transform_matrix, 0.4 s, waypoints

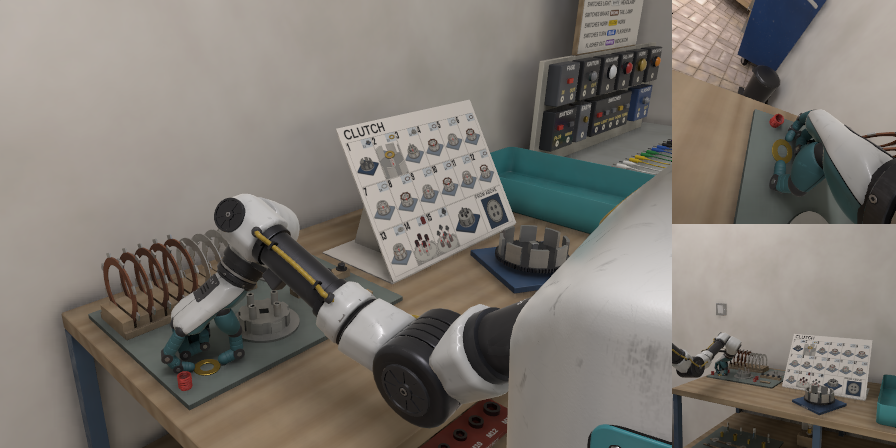R 612 -212 5, 0 0 -100, 51 86 0, 19, tips 17 23 107, 17 70 108, 6 44 65, -10 40 59, -21 40 53. Base. Camera 31 244 512, 56 -74 -37, -80 -60 -1
matrix: -0.863 0.505 -0.001 0.612 0.505 0.863 -0.002 -0.212 0.000 -0.002 -1.000 0.005; gripper: 0.019; thumb: 0.017 0.023 0.107; index: 0.017 0.070 0.108; middle: 0.006 0.044 0.065; ring: -0.010 0.040 0.059; little: -0.021 0.040 0.053
base: 0.000 0.000 0.000

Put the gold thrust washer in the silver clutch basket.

matrix: -0.863 0.505 0.000 0.608 0.505 0.863 -0.002 -0.226 -0.001 -0.002 -1.000 0.044; gripper: 0.005; thumb: 0.017 0.026 0.105; index: 0.018 0.066 0.106; ring: -0.010 0.041 0.058; little: -0.021 0.040 0.052
